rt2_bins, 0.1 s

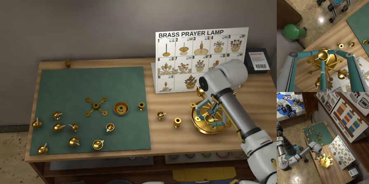R 399 -566 178, 0 0 -100, 93 36 0, 36, tips 0 -25 199, 20 12 199, -22 12 199. Base. Camera -124 -221 1183, 55 -6 -83, -7 -100 3

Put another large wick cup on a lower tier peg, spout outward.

0 135 111 134 127 129 126 225 128 128 128 128 128 128 127 128 128 128 128 128
